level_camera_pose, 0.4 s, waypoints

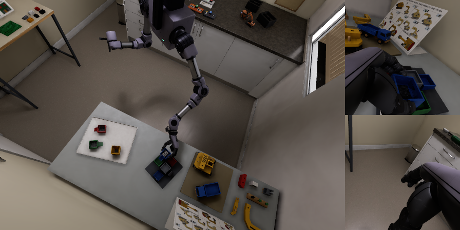R -408 1161 1208, -17 99 -2, -15 0 99, 96, tips 15 -12 123, 26 105 124, 5 106 125, -16 106 122, -40 102 103. L 124 1162 253, -56 58 -60, -73 0 68, 49, tips 14 -13 125, 23 -77 125, 5 -77 125, -12 -42 56, -28 -40 51. Base. Camera 1252, 13 90 43, 99 -14 0
R398790552483599498485500599096t500500500i500500500m500500500r500500500l500500500 L531790313444558440427500568049t500500500i500500500m500500500r500500500l500500500 B500500500

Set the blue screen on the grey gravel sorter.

L542789308444558440427501569035t506454484i498525494m500523492
